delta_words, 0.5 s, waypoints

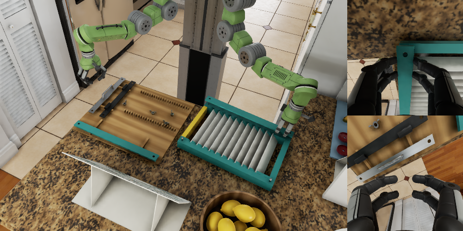R -364 939 1132, 0 100 0, -78 0 -62, 27, tips 18 -21 130, 18 22 131, -18 22 131, -18 -21 131. L 523 982 871, -6 100 3, -52 0 -85, 28, tips 19 21 146, 18 -22 146, -18 -22 146, -18 22 146. Base. Camera 1053, 2 72 69, 100 -3 0

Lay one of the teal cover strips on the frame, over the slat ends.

R right 0 tipaway 0 close 1t500500500i500500500m500500500r500500500 L down 4 away 1 tipaway 0 close 15t500480492i500527489m500527489r500473489 B500500500
